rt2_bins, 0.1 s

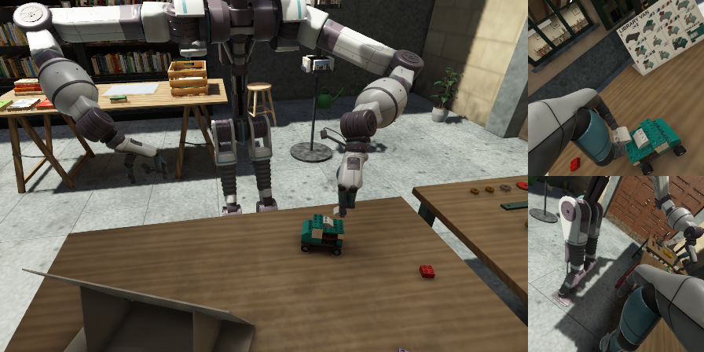R 276 -412 145, 1 0 -100, -2 100 0, 59, tips 21 4 153, 21 112 154, 9 55 92. L 653 161 158, 0 -1 -100, -90 44 0, 13, tips 23 -34 153, 23 -80 155, 9 -56 78. Base. Camera 1313 -267 723, -83 23 -52, 27 96 -1

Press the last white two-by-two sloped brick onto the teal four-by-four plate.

0 128 128 128 128 128 128 128 128 128 128 128 128 128 128 128 128 128 129 123 129 128 128 255 128 128 128 128 128 128 128 128 128 128 128 128
